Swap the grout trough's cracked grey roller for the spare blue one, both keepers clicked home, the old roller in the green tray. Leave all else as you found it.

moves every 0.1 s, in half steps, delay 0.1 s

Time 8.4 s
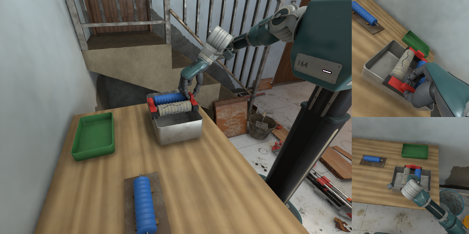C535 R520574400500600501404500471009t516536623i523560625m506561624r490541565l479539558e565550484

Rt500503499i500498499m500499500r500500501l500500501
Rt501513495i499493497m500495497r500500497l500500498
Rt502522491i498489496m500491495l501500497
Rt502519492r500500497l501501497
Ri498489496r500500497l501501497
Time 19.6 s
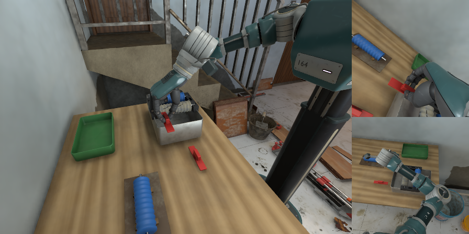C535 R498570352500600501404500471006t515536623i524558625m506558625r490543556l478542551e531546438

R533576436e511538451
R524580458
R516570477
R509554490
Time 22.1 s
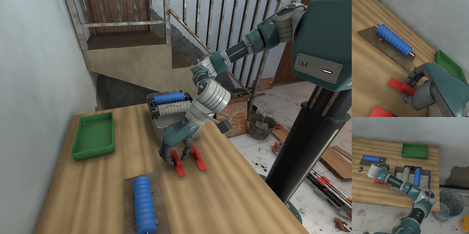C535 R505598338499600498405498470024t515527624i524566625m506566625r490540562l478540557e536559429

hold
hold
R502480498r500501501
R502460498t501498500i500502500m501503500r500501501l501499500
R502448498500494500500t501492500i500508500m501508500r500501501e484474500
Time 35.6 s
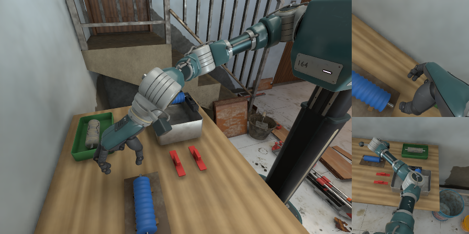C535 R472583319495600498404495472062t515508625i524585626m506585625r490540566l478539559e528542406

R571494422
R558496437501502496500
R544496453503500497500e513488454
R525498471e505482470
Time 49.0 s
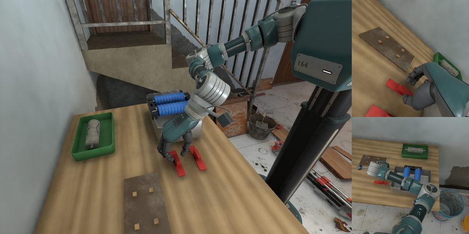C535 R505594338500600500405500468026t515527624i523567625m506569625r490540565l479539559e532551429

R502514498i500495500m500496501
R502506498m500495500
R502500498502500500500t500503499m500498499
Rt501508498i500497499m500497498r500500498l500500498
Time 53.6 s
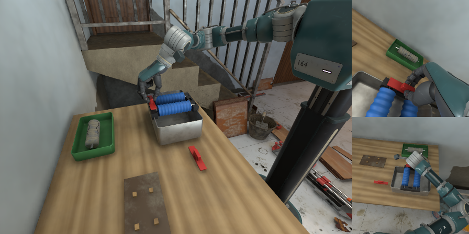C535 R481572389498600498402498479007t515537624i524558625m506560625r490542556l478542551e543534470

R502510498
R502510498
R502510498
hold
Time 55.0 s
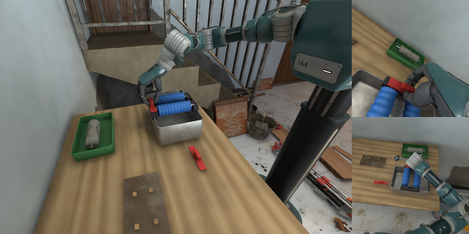C535 R481575389498600498402498479015t515533624i524562626m506564625r490542556l478542551e543535470

Rm500502500r500497504l501498505
Rr500499505
Rr500500504l500499503
Rr500501503l500500502
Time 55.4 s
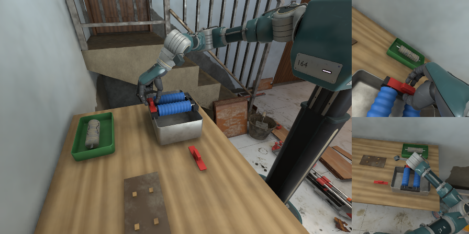C535 R481575389498600498402498479024t515528624i524567626m506567625r490540562l479539556e543535470

Rr500500502l500500502
Rr500500502
Rl500500501
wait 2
R504478499l501500501
R507460495t500497500i500503500m500502500
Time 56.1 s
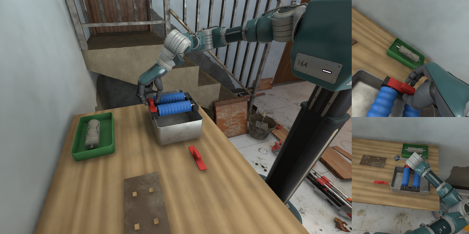C535 R481575389499600498402498479024t515527624i524567626m506567625r490541566l478539559e543535470

R521450478
R540462458500496500500
R558486433e477500466
R572510420502496498500
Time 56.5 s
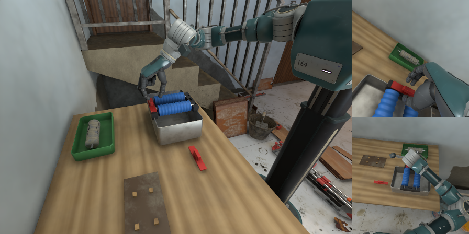C535 R486566384498600498403498477030t514525624i524569626m506569625r490541566l479539560e541534468

R579524414502496498500
R579530414502496498500
R579530414500496500500
R579530414500496500500
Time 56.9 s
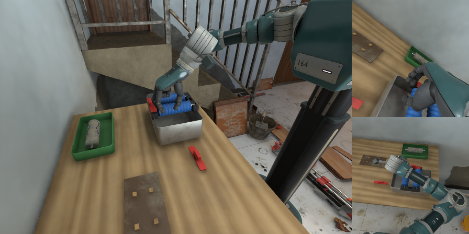C535 R501571367499600499403499475030t514525624i524570626m506569625r490541566l479539560e535538457

R577532413502496498500e480528419
R575538417502496498500e484528416
R566542425e493530424
R557548439500496500500
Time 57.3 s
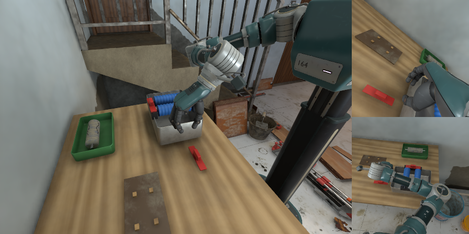C535 R515578350499600499404499473030t514524624i524570626m506569625r490541566l479539560e531544440

R538544461
R521538480500496498500
R508522494
hold
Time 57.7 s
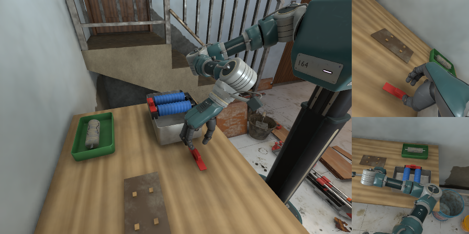C535 R522586343500600500404500470030t514524624i524570626m506569625r490541566l479539560e532550432

hold
hold
R502516500t501501500i500499500m500499500
R502534502502498500500t501502500i500498500m500498500
R502546502t501505499i500497499l500501499
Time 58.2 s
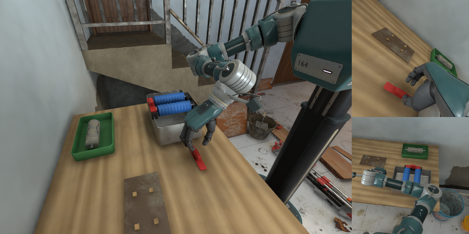C535 R522588343500600499405500470030t515525624i524569626m506569625r490541566l479539560e532551432

R500540500500498502500t500502500i500497500m500498500l500501500
R502536498t500504500i500495500m500495500
R502526498
R502516498t499500500i500499500m500499500
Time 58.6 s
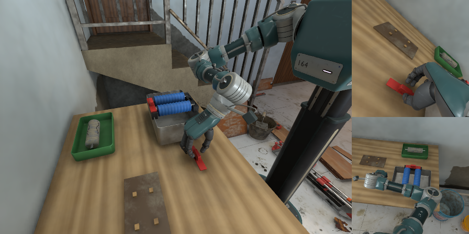C535 R522596343500600500405500469022t515528624i524565625m506566625r490541566l479539559e534554433

Rt500505499i500497499m500498499r500500499l500500499
Rt500501500i500499500m500499500r500499500l500499500
Rt500502500m500499500
Rt500505498i499497499m500497499r500500499l500500499
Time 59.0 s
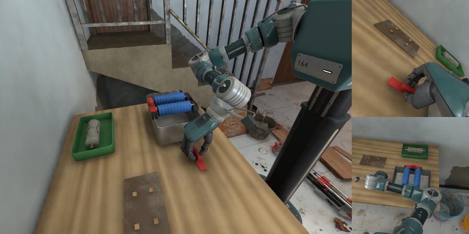C535 R522598343500600500405500469015t515532624i524562625m506562625r490540566l479539559e535555434

Rt500503500i500496500m500496500r500501500l500501500
Rt500502501
Rt500496501i500502501m500497501r500500501
Ri500503500m500496500
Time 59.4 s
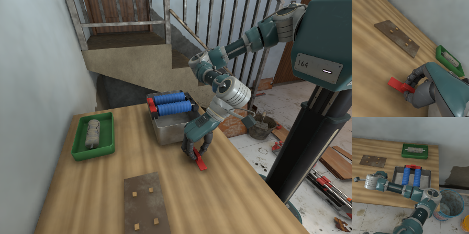C535 R522598343500600500405500469010t515534624i524559625m506559625r490541566l478539559e535555434

Rt500505498i500497499m500499499
Rt501512497i499493498m500497498r500500497l501500498
Rt501516496i499492498m500496497
Rt501512496m499494497r500500497l501500497
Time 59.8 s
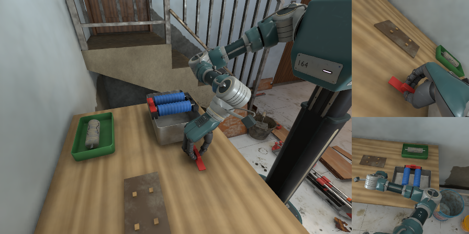C535 R522598343500600500405500469009t515534624i524559625m506558625r490540565l479540559e535555434

R504490499i499493498r500500497
R502472498r500500497l500500498e490482498
R502446500r500500497l500500498
R502424502
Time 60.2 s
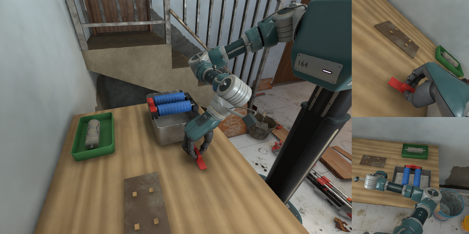C535 R522596343500600500405500469008t515535623i524558625m506558624r490540561l479540556e534554433

R504408509t502512497r500501497l500501498
R503400521e480452508
R500406545r500501498l500501498
R498420569
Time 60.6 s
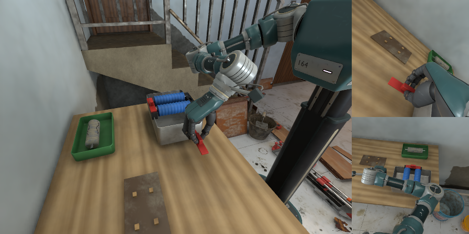C535 R522577346499600500405499469007t515535624i524558625m506558624r490541558l479541553e530544436

R498440588r499501498l500501498
R498460600502502500500
R499478604
R498490606e550472620
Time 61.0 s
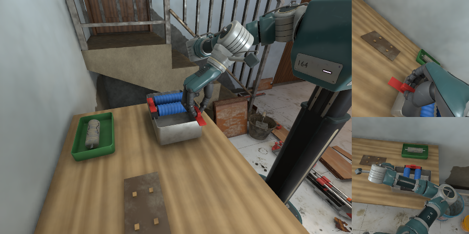C535 R521566362499600500405499469007t515535624i524558625m506558624r490542556l478542551e532539449

R498492608e564464625
R497494610
R497498604
R497502592500502500500
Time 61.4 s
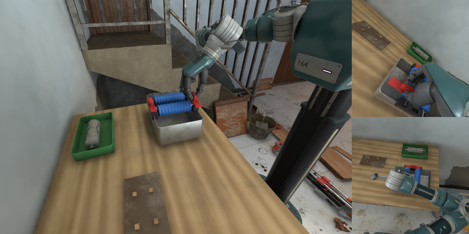C535 R521565384499600500405499470007t515535624i524558625m506558624r490542556l478542551e545533473

R498508569
R500514545
R500514525
hold
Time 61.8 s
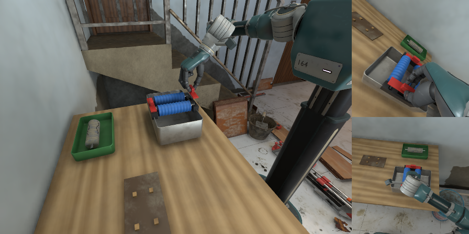C535 R520566399499600500404499471007t515535624i524558625m506558624r490542556l478542551e559527488

hold
hold
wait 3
R503500497
hold
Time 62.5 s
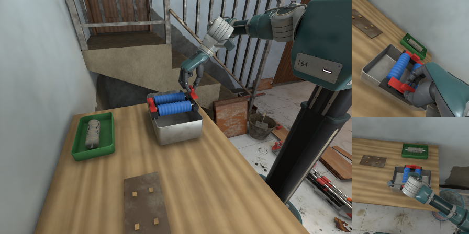C535 R520567401500600500404500471007t515535624i524558625m506558624r490542556l478542551e561526489

hold
hold
R502510498494498499500
R500522498490496498500t501512496i498493497m500495498r500501500
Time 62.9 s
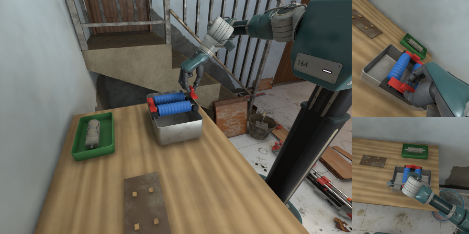C535 R520567400500600500404500471007t515535624i524558625m506558624r490542556l478542551e561526489

R502524498492496500500
R502518498
R503512497
R500512498
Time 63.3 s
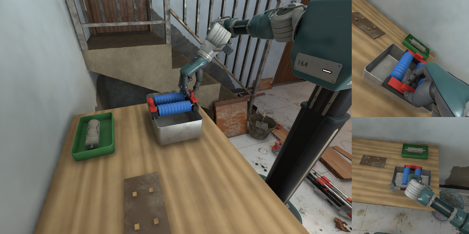C535 R520572400500600495405499469007t514535624i523558625m506558625r490543556l478542551e564526491

R502512498
R502512498
R502510498
R502508498
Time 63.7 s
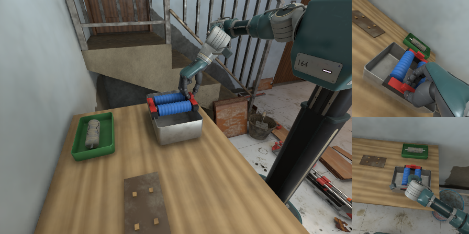C535 R520574400500600495405498469007t514535624i523558625m506558625r490543556l478542551e564527491

hold
R502506498
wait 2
R502502498t501506498i500497499m500498499
R502498498t500499500i500501500m500500501
Rm500501500
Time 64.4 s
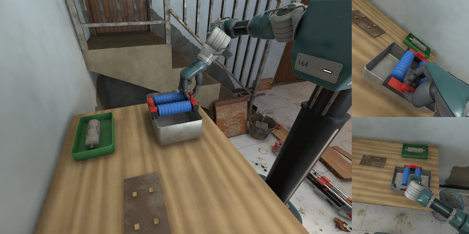C535 R520574400500600495405498469009t514534624i523558625m506558625r490543556l478542551e564527491

Rt500499500i500502500m500502500
Rt500498500i500502500m500503500
Rt500498500i500503500m500503500
Rt500495500i500505500m500506500r500500503l500499503
Ri500505500r500499504
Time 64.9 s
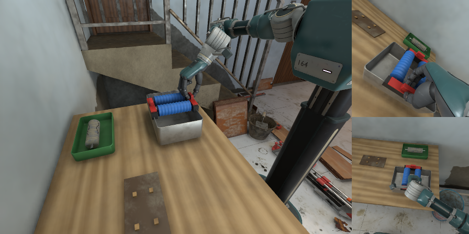C535 R520574400500600495405498469014t514532624i523561625m506561625r490543556l478542551e564527491

Rt501496500m500504500r500497504l501498506
Rr500498505l500499503
Ri501501500r500499505l500500503
Rr500501503l500500502
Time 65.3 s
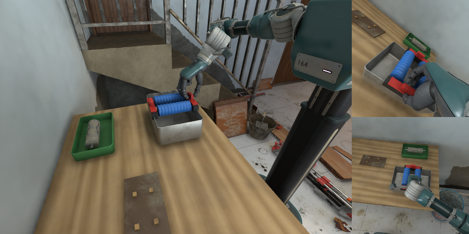C535 R520574400500600495405498469024t515527624i523566625m506566625r490540561l478540556e564527491

Ri500501501r500500502
Rr500500502
Rl501500501
R502490498
R502474498
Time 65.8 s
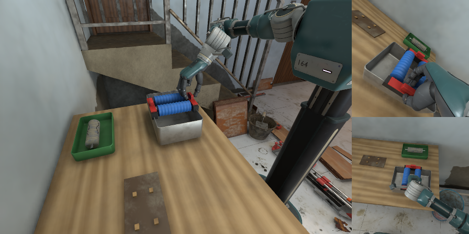C535 R520574400500600495405499469025t515527624i523567626m506566625r490540566l479540559e564527491

R502450500t500498501i500502500m500502501l500499501
R500428502
R486424517t500495500i500505500m500506500
R466432541
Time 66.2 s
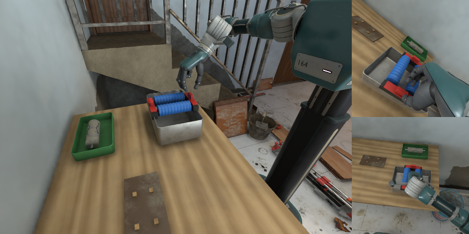C535 R519564401500600495405498468029t515525625i523569626m506568626r490540566l478539560e563525491

R449450562
R438468574t500495500i500504500m500504500
R438482572i500504500m500504500
R444488565t500495500i500505500m500505500
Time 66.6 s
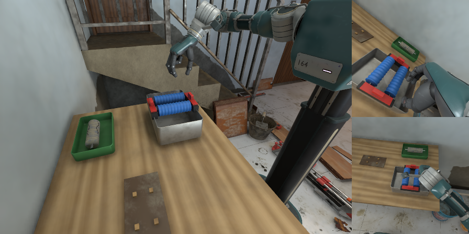C535 R509555414500600495405499469040t515519624i523574626m506574625r490540566l478539560e570518495

R457490552
R469492538t500497500i500503500m500503500
R483494521
hold
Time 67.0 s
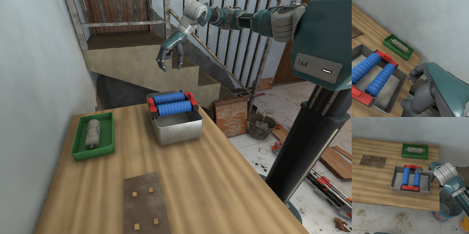C535 R500553424500600495405499469049t515515624i523579626m506579625r490540566l478539560e575515498

R502498500
hold
hold
hold
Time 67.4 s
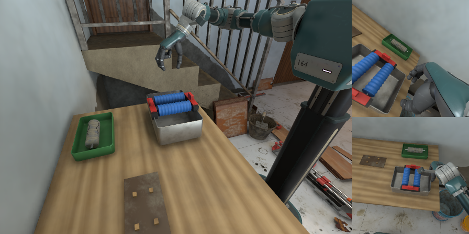C535 R500553424500600495405499469050t515515624i523579626m506580625r490540566l478539560e575515498

hold
hold
hold
hold
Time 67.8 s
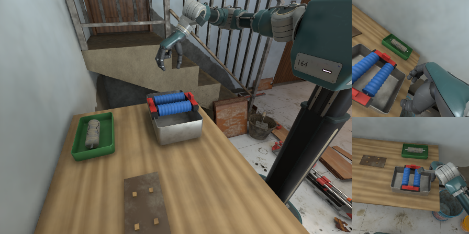C535 R500553424500600495405499469050t515515624i523579626m506580625r490540566l478539560e575515498

hold
hold
hold
hold
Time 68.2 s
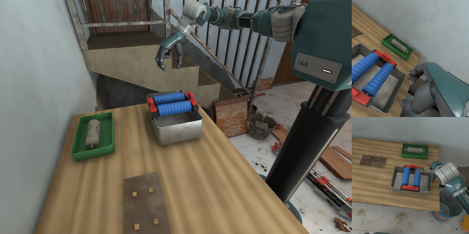C535 R500553424500600495405499469050t515515624i523579626m506580625r490540566l478539560e575515498

done
